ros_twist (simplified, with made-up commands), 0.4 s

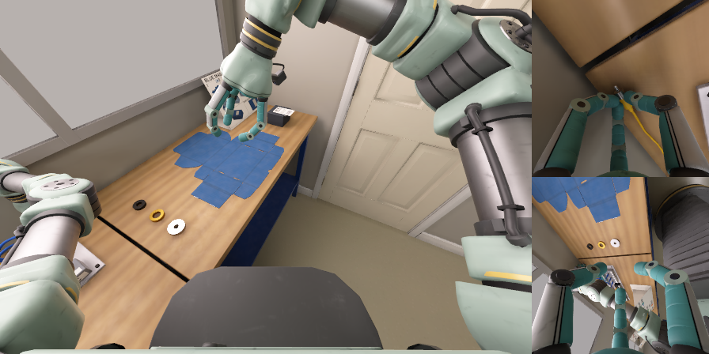R 440 78 379, -3 42 -91, -96 -26 -9, 45, tips 0 -30 146, 27 16 146, -26 15 147. L 443 733 18, 10 18 -98, -46 -86 -21, 6, tips 0 14 144, 5 -8 143, -5 -8 142. Base. Head 0 46. Camera 107 2 577, 69 0 -72, 0 -100 0

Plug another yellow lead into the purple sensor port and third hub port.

right_twist: {linear: {x: 0.000, y: 0.000, z: 0.000}, angular: {x: 0.00, y: 0.00, z: 0.00}}
right_gripper: {position: 0.045}
right_thumb: {thumb_x: 0.000, thumb_y: 0.000, thumb_z: 0.000}
right_index: {index_x: 0.000, index_y: 0.000, index_z: 0.000}
right_middle: {middle_x: 0.000, middle_y: 0.000, middle_z: 0.000}
left_twist: {linear: {x: -0.020, y: -0.038, z: 0.005}, angular: {x: -0.11, y: 0.07, z: 0.00}}
left_gripper: {position: 0.000}
left_thumb: {thumb_x: 0.000, thumb_y: 0.000, thumb_z: 0.000}
left_index: {index_x: 0.000, index_y: 0.000, index_z: 0.000}
left_middle: {middle_x: 0.000, middle_y: 0.000, middle_z: 0.000}
cmd_vel: {linear: {x: 0.000, y: 0.000}, angular: {z: 0.000}}
head: {pan: 0.00, tilt: 0.00}
